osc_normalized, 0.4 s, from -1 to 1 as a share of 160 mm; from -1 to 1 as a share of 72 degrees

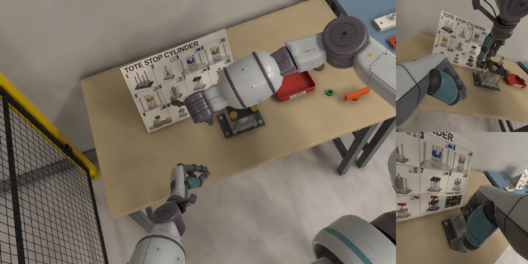R 753 149 153, 0 0 -100, 53 -85 0, 50, tips 21 7 153, 21 102 155, 9 55 93. L 577 316 143, 3 -77 -64, -100 -3 0, 0, tips 21 -50 153, 26 -64 155, 9 -56 79. Base. Camera 121 444 1350, 44 -14 -89, -52 -84 -12

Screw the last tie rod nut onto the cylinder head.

[0.159, -0.088, 0.006, 0.000, 0.000, 0.000, 0.10, 0.000, 0.000, 0.000, 0.002, 0.021, -0.003, 0.000, 0.000, 0.000, 0.000, 0.000, 0.000, 0.000, 0.000, 0.000, 1.00, 0.000, 0.000, 0.000, 0.000, 0.000, 0.000, 0.000, 0.000, 0.000, 0.002, 0.000, -0.001]
